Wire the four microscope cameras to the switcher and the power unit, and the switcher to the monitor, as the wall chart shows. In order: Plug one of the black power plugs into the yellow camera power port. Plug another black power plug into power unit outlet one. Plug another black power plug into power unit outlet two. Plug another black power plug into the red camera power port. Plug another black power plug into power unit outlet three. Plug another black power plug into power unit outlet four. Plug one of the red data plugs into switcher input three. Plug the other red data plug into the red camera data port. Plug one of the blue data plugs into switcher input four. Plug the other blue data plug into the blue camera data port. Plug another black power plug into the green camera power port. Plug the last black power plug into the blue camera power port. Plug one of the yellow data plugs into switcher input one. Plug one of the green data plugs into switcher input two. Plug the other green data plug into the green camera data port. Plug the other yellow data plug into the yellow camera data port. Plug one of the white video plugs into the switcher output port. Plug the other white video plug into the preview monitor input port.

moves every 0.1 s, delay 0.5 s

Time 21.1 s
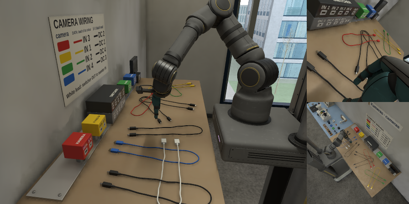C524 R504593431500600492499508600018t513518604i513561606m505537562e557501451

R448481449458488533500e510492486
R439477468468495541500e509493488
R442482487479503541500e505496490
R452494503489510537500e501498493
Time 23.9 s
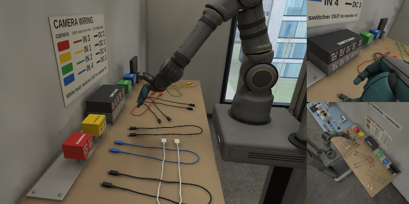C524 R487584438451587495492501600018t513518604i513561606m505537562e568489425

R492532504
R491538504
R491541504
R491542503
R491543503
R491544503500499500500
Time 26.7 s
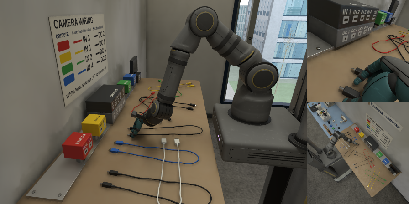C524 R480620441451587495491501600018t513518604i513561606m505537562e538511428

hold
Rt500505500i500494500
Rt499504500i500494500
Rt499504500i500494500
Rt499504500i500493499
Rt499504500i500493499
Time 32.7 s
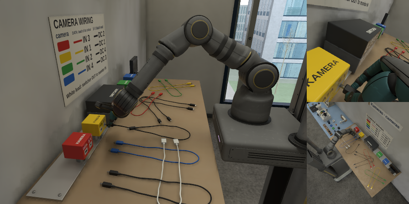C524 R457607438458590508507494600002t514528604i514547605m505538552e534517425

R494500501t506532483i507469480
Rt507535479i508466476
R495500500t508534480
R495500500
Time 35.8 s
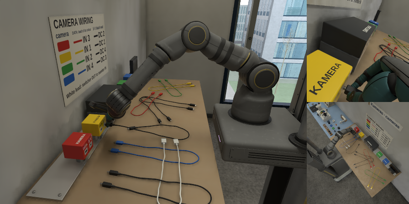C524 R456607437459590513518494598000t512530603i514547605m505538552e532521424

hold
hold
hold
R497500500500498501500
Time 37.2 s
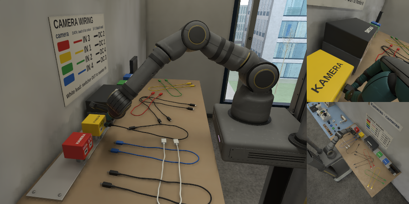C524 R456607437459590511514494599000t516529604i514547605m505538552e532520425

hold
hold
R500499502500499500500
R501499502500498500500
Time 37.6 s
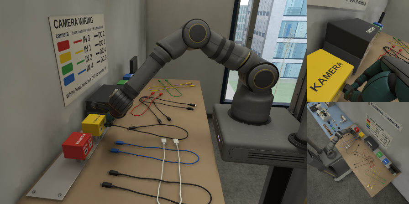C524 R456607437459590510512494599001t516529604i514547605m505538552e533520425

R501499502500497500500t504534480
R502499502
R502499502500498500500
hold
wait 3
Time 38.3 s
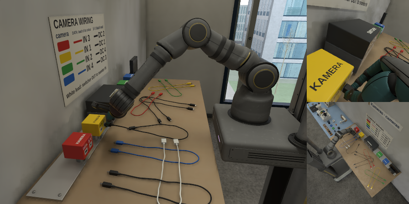C524 R456607437458590509510494599001t516529604i514546605m505538552e533519425

Rt502527487i506473484
Rt501510497i502490496
Rt500499500i500501500
Rt500499500i500501500
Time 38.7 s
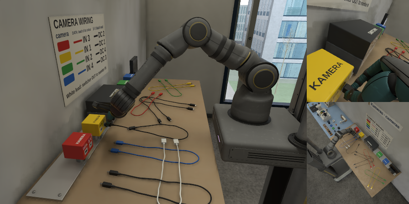C524 R456607437458590509508494599001t516529604i514547605m505538552e533518425

Rt500499500i499502500
Rt500499500i499502500
Rt499496500i499506500m500500501
Rt498492499i500509500m500500502
Rt497493500i500509500m500499506
R500500500t498496500m500497505
Rt498499500m500499506
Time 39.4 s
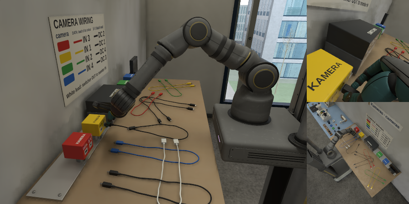C524 R456607438458590509509494599006t516525604i513549605m505538552e533518425

Rm500500505
Rt499501500
hold
hold
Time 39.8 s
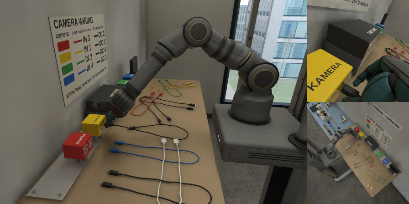C524 R456607438458590509509494599017t514519604i513558605m505537557e533518425

R506494500t500499500
R512489500t500499500
R521487504499496501500
R527490511498492502500
R531499520497486502500
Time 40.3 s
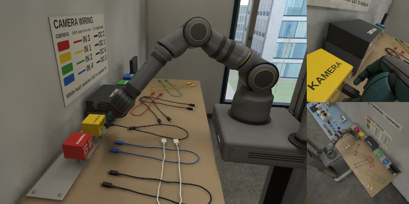C524 R456607438458590509509494599016t513519604i513559605m505536562e533518425

R533508528497482502500
R534515533496479503500
R534519535496477503500
R534522534495477502500
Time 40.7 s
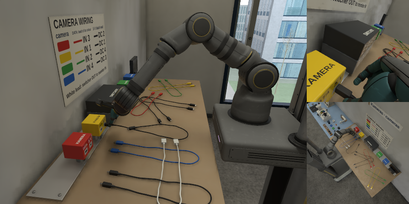C524 R461604438457590507506495600017t513518604i513559605m505536562e537513426

R532524531495478501500
R524528522496483501500
R515531513497489501500
R506527505
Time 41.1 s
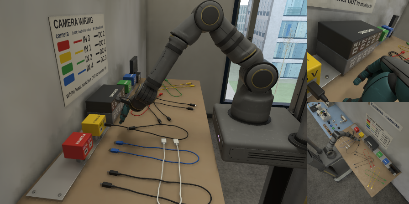C524 R469606446454589497488497599017t513518604i513559605m505536562e542506429

R501520502
R499513500500499500500
R499509500
hold
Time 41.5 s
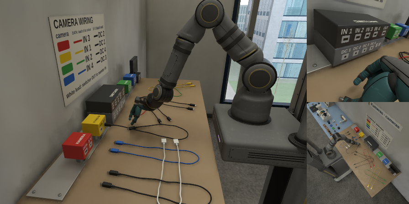C524 R478615454454587483467501594017t513518604i513560605m505536562e545506439

hold
hold
hold
Rt500504500i500496500
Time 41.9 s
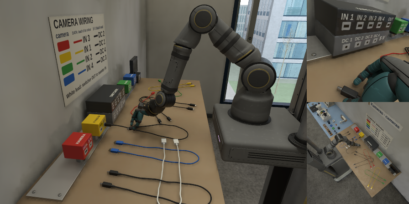C524 R478620455454587481465502594017t513518604i513560605m505536562e542510441

hold
Rt500504500
Rt500504500i500496500
Rt499504500
Rt499504500i500496500
Rt499504500i500496500
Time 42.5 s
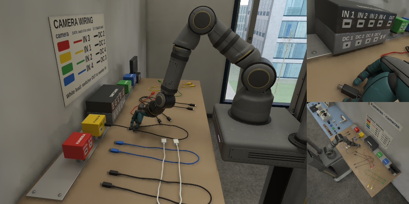C524 R478621455455587481465502593015t513519604i513558605m505536562e542510441

Rt499504500i500496500
Rt499504500i500496500
Rt499505500i500496500
Rt499505500i501495500
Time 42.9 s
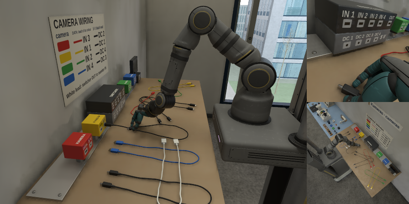C524 R478621455455587481465502593009t514523604i513554605m506536562e542510441

Rt499508497i501492497
Rt501523490i504478489m500500498
Rt504535480i507468478m500500497
Rt504535480
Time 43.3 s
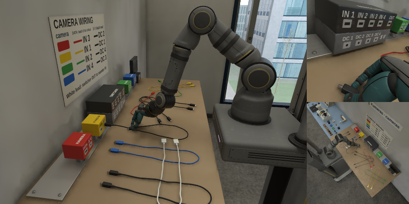C524 R478621455455587481465502593004t514526605i513550605m506536562e542510441

Rt503528486i505475485m500500497
Rt501520492i503481491m500500497
Rt501516494i503484493
Rm500500497
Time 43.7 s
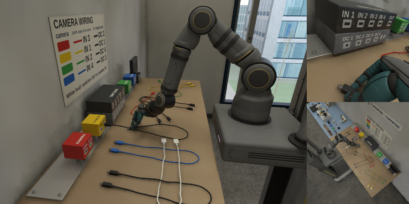C524 R478621455455587481465502593001t514528604i514547605m506537562e542510441

Ri501483492
hold
R500499500t503517493i497482491m500500498
R500493501t505521491i497479489
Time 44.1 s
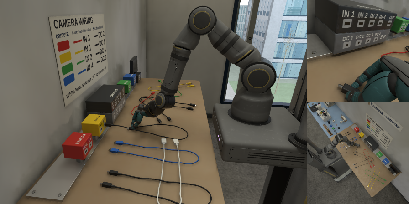C524 R478621455455587481465501594000t514530604i514548605m506537557e542510441

R499487502500501500500t507524489i499475486m500501498
R496482504500505500500t508521491i501478489
R494482508500509500500t508516494i502484493m500501499
R490486513500515500500
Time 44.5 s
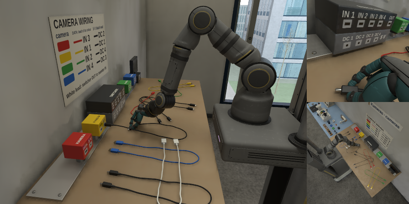C524 R478621455454587481465501594000t512530604i521547605m506537555e542510441

R487491518500519500500t503517493i500483492
R485495520500522500500t504517493i493482490e491508494
R485498522500524500500
R485499522500524500500t508516493i498482491
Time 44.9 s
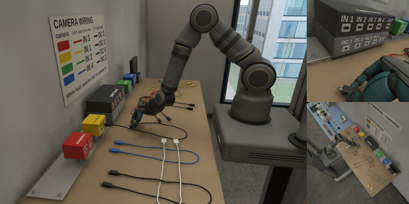C524 R478618455454587482466501594001t512529604i514548605m506537553e543508440

R485499520500523500500t507518493i501484493
R483500517500519500500
R482502512500514500500t500518493i501485494
R483502509
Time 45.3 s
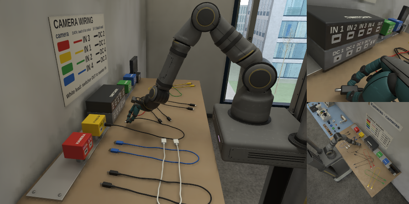C524 R475614460452587490482501598000t513530604i519547605m506538553e543507437

R486503506t497518493i504482492
Rt496514495i503484493
R495501502t495514495
hold
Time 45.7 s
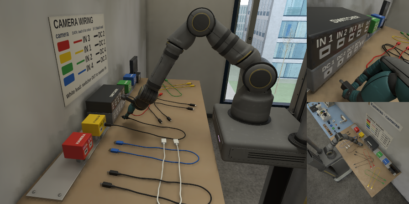C524 R469614467451587503509502600000t521530604i514547605m506538553e538513437

Ri503483492
hold
hold
Rt500517493i497482491
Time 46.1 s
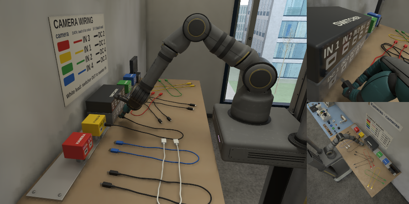C524 R465615469451587505514501599000t521531604i513548605m506538553e537515437

Rt504517493
Rt507517494
Rt508517493i500484493
Ri502485494
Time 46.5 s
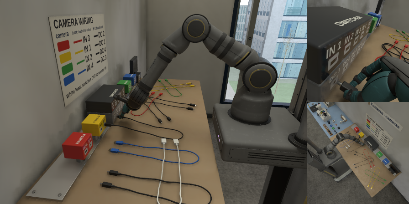C524 R465615469451587505514501599001t515529604i521547605m506538553e536516437

Ri500484493
Ri496482490
Rt503516494i501482492
Ri503484493
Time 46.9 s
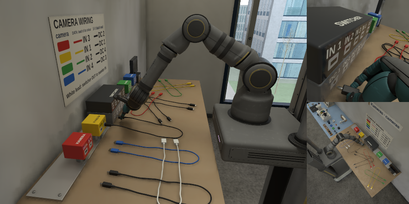C524 R465615469451587505513501599002t514528604i514547605m506538553e536516437

hold
Rt498516494
Rt497514495i502486494
Rt497512496i502488495
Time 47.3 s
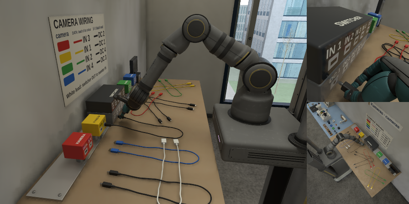C524 R465615469451587505513501599001t519529604i514547605m506538553e536516437

Rt497510497i502490496
Rt497509498i501491497
Rt497508498i501492497
Rt498508498
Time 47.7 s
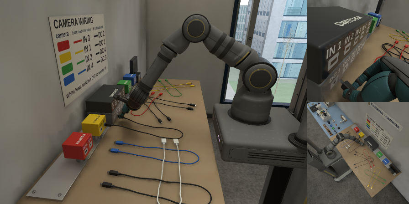C524 R465615469451587505513501599001t519529604i514547605m506538553e536516437

Rt499507498i501493498
hold
hold
R499499501503496497500
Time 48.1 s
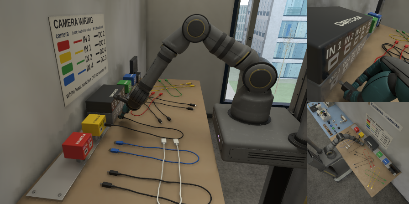C524 R465615469451587505513501599002t516528604i513548605m506538553e536516437

R498498501505493494500t500506498
R496498501506491493500
R496498501505493494500
R496499502504495496500i501494498m500500501
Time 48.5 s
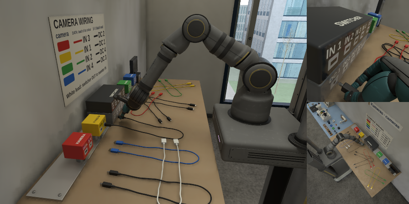C524 R465615469451587505513501599002t515528605i513548605m506538553e536516437

R497500502
R497500501
R496500501
R496499501
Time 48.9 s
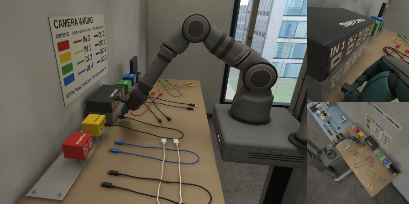C524 R464615469455589506507496600003t515528604i513548605m506538553e536516437

R496500501
R496500500500501500500
R496500500500502500500t500507498i501493497
R495500499500503500500t500509497i501491496
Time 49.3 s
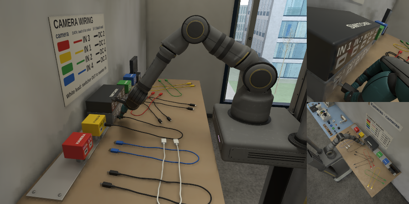C524 R463615469457590507504494600003t515528604i513548605m506538553e536517437

R494500499500504501500t501510497i502490496
R493500499500504501500t501512496i502488496m500500499
R492500499500504501500t502513496i502487495
R492500499499503500500t503514495i503485494
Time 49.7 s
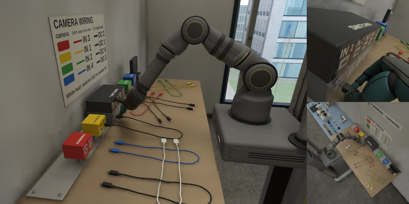C524 R462615470457590508504493600003t514528604i513548605m506538553e535518437

R492500499
hold
hold
hold
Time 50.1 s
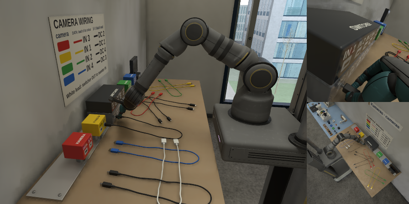C524 R461615470457590510508493599002t513529604i513548605m506538553e534519437

hold
R494500499t507521491i503477488m500500501
Rt508527487i504472484
R494501499t508527486i505471483
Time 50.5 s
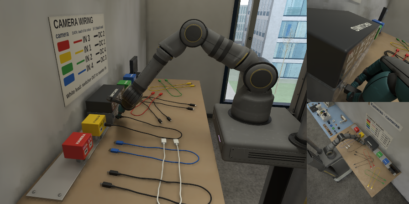C524 R461615470458590510511494599001t511530604i515549605m506538553e534520437

R494501499t509528486
R494501499500500501500m500500499
hold
hold
hold
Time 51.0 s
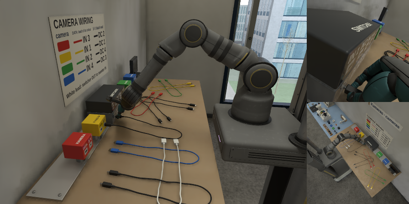C524 R460615470458590510511494599000t511530604i514548605m506538553e534520437

hold
R495501499500499500500
hold
R494501500500498500500
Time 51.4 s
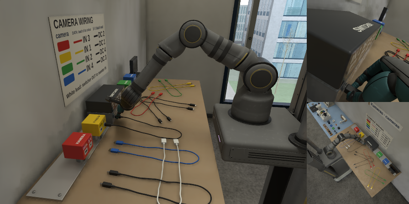C524 R460615470458590510511494599000t512530604i513548605m506538553e534520437

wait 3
R496501500500498500500
R498500500500497500500
R499500500500496500500
R500500501499496500500
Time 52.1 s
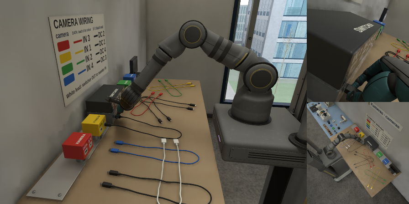C524 R459615470458590510510493599000t512530604i513548605m506538552e533521437

R501500501499496501500
R502499501
R502499501500498500500
hold
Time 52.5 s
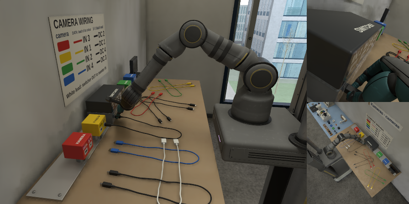C524 R459615470458590509508493599000t513530604i513548605m506538552e534520437

R501499501500499500500t507526488i506475487
Rt506519493i504482492
Rt505513495i502488495
Rt505516494i503485494
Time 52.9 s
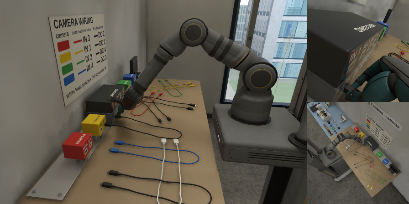C524 R460615470457590507504494600000t514530604i514548605m506538552e535519437

Rt504514495i502487495
Rt501505499i500495499
Rt500499500i499500500
Rt500499500i500501500
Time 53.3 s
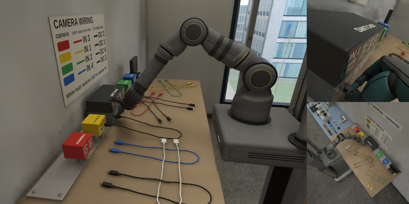C524 R460615470457590507503494600002t515529604i514548605m506538552e535519437

R500500500t500499499i500502499
Rt501498499i500502499
Rt500495500i499506500m500500501
Rt499492500i499509500m500500502
Rm500500505
Rt498497500i500505500m500499507
Rm500499506
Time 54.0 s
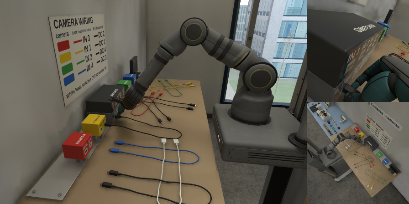C524 R460615470457590507504494600005t515526605i513550605m506538552e535518437

Rm499500505
Rm499500503
hold
Rm500500501
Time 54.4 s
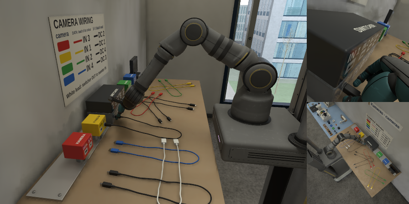C524 R460615470457590507504494600016t514519604i512558605m506538556e535519437

hold
hold
R506494500t500499500
R512488498
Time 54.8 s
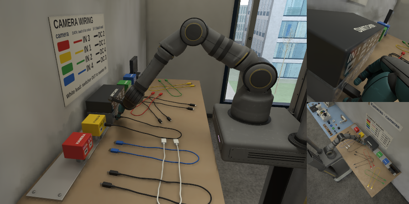C524 R460615470457590507504494600017t513519604i513560605m505537562e535519437

R519480491
R524475482
R525473471
R525473462
R523474456
R521475453
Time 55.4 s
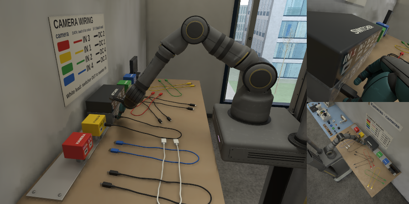C524 R463612469457590507504494600017t513519604i513560605m505537562e537515437

R518478451500501500500
R515483450499502500500
R509491447499503500500
R504498445498504501500
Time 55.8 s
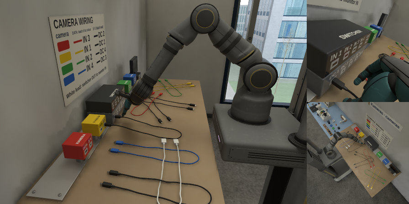C524 R469605461456590507503494600017t513518604i513560605m505537562e541508434

R500503443498505501500
R498506442498505502500
R498507442498505502500
R498507442498505502500
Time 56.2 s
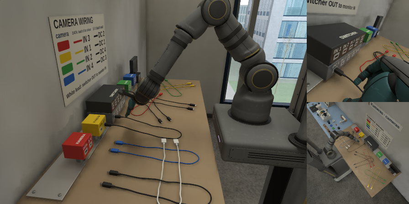C524 R475598444456590507505494600017t513518604i513560605m505537562e547502427

R498507442497505502500
R498507442497505502500
R498507443497505503500
R498508443498505503500
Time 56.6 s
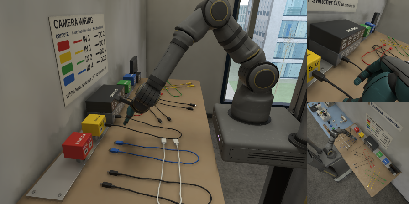C524 R475599427455589508510496599017t513518604i513560605m505537562e544505421

R497512445498504502500
R496519447499504501500
R495526451
R494532457
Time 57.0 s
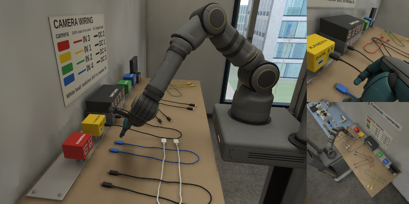C524 R474602409453588508516499599017t513518604i513560605m505537562e540511414

R494535469
R495536481
R496529491499500501500
R497522497
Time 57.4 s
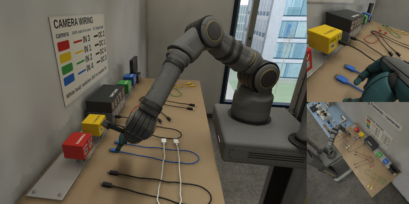C524 R473605394452587509520501598017t513518604i513560605m505537562e537517407

R497514500
R498509501
hold
hold
